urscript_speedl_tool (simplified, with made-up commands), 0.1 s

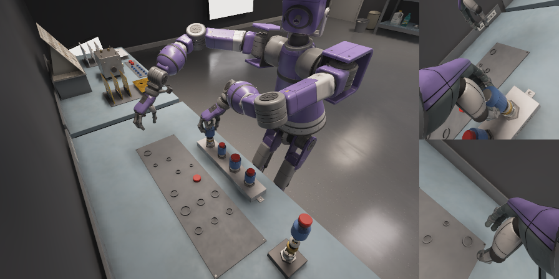R -297 627 851, 1 100 0, -73 1 -69, 50, tips 15 14 124, 24 80 126, 7 79 126, -10 40 66. L -10 659 848, 0 100 -1, 97 0 24, 38, tips 15 -20 124, 24 -73 125, 7 -74 125, -10 -42 56. Base. Camera 789, -1 65 76, 100 2 0

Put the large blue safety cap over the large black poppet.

right: speedl(in_tool([0.000, 0.000, 0.000, 0.00, 0.00, 0.00]), a=5)
right: rq_move(121)
right: set_thumb([0.000, 0.000, 0.000])
right: set_index([0.000, 0.000, 0.000])
right: set_middle([0.000, 0.000, 0.000])
right: set_ring([0.000, 0.000, 0.000])
left: speedl(in_tool([0.005, -0.001, 0.004, 0.00, 0.00, 0.00]), a=5)
left: rq_move(193)
left: set_thumb([0.000, 0.000, 0.000])
left: set_index([0.000, 0.000, 0.000])
left: set_middle([0.000, 0.000, 0.000])
left: set_ring([0.000, 0.000, 0.000])
set_base([0.000, 0.000, 0.00])
